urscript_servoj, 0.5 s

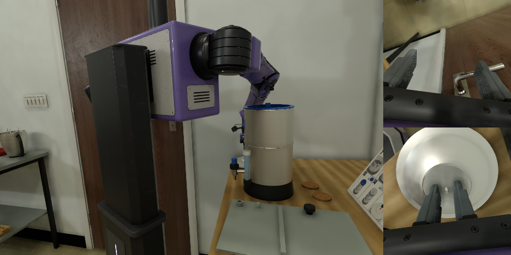R joints 83 -7 46 45 101 66 -68, 564 -1 44, -1 0 -100, 99 11 -1, 24. L joints 148 110 46 136 -36 -144 89, 325 385 313, 0 0 -100, 0 100 0, 94. Torso joints 847. Base. Camera -399 -571 398, 69 70 -17, 70 -71 -6
servoj([1.4560, -0.1279, 0.8014, 0.7915, 1.7627, 1.1476, -1.1863]) # right
rq_move(190) # right
servoj([2.5837, 1.9282, 0.8086, 2.3666, -0.6299, -2.5210, 1.5548]) # left
rq_move(0) # left
set_torso([0.847])
set_base([0.000, 0.000, 0.0000])

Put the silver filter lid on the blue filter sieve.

servoj([1.4533, -0.1282, 0.8005, 0.7921, 1.7609, 1.1428, -1.1826]) # right
rq_move(255) # right
set_base([0.000, 0.000, -0.0001])
